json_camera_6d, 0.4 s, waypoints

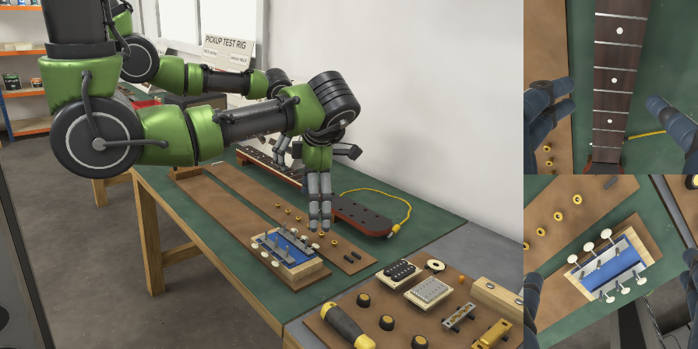R 101 60 747, -2 91 41, 7 41 -91, 126, tips 0 -75 146, 12 74 147, -12 74 147. L 92 -36 1078, -2 91 41, 82 -22 53, 67, tips 0 43 146, 12 -41 147, -12 -42 147. Base. Camera 505, 2 -91 -42
{"right": {"position": [0.101, 0.060, 0.747], "rotation": [0.997, -0.015, 0.071, 0.071, 0.409, -0.910], "gripper": 0.126, "thumb": [0.000, -0.075, 0.146], "index": [0.012, 0.074, 0.147], "middle": [-0.012, 0.074, 0.147]}, "left": {"position": [0.092, -0.036, 1.078], "rotation": [-0.573, -0.347, 0.742, 0.819, -0.217, 0.531], "gripper": 0.067, "thumb": [0.000, 0.043, 0.146], "index": [0.012, -0.041, 0.147], "middle": [-0.012, -0.042, 0.147]}, "base": [0.000, 0.000, 0.000]}

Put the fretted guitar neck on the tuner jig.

{"right": {"position": [0.096, 0.055, 0.757], "rotation": [0.996, -0.013, 0.087, 0.085, 0.417, -0.905], "gripper": 0.126, "thumb": [0.000, -0.075, 0.146], "index": [0.012, 0.074, 0.147], "middle": [-0.012, 0.074, 0.147]}, "left": {"position": [0.091, -0.027, 1.087], "rotation": [-0.576, -0.350, 0.739, 0.817, -0.226, 0.530], "gripper": 0.068, "thumb": [0.000, 0.043, 0.146], "index": [0.012, -0.042, 0.147], "middle": [-0.012, -0.042, 0.147]}, "base": [0.000, 0.000, 0.000]}
